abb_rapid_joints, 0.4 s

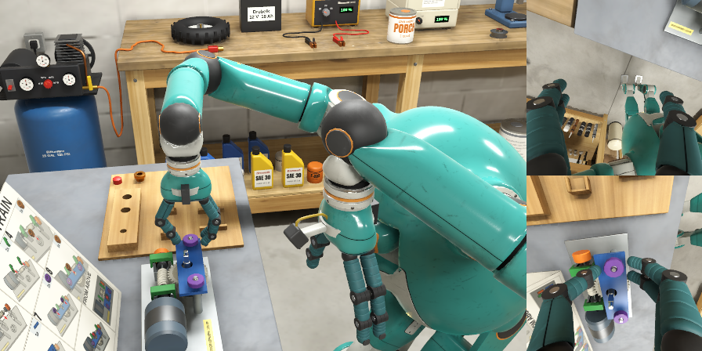R joints 127 61 -79 102 108 -92 -93, 488 -109 94, 0 0 -100, -95 30 0, 36, tips 0 -27 146, 12 26 146, -12 26 146. L joints 137 89 -69 111 -56 111 -30, 394 266 228, 0 0 -100, 0 -100 0, 126, tips 0 75 145, 12 -74 147, -12 -74 147. Torso joints 382. Base. Camera 716 741 742, -35 -79 -51, -91 41 -1
T_ROB_R: MoveAbsJ [127.1,60.6,-78.8,101.9,108.3,-92.3,-92.6], vmax, fine, tool0;
T_ROB_R: g_MoveTo 36.4;
T_ROB_R: Set_thumb [0.0,-27.4,145.6];
T_ROB_R: Set_index [11.5,26.0,146.3];
T_ROB_R: Set_middle [-11.5,26.2,146.2];
T_ROB_L: MoveAbsJ [136.6,89.5,-69.4,111.4,-56.4,111.2,-30.0], vmax, fine, tool0;
T_ROB_L: g_MoveTo 126.1;
T_ROB_L: Set_thumb [0.0,75.1,145.4];
T_ROB_L: Set_index [11.5,-74.1,146.5];
T_ROB_L: Set_middle [-11.5,-74.1,146.5];
Set_torso [382.0];
Set_base [0.0,0.0,0.0];

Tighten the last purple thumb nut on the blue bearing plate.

T_ROB_R: MoveAbsJ [123.9,59.9,-74.5,101.8,106.5,-94.7,-144.8], vmax, fine, tool0;
T_ROB_R: g_MoveTo 27.7;
T_ROB_R: Set_thumb [0.0,-22.4,145.6];
T_ROB_R: Set_index [11.5,22.0,146.3];
T_ROB_R: Set_middle [-11.5,22.2,146.2];
T_ROB_L: MoveAbsJ [136.4,89.5,-69.5,111.5,-56.5,111.1,-30.1], vmax, fine, tool0;
Set_torso [383.0];
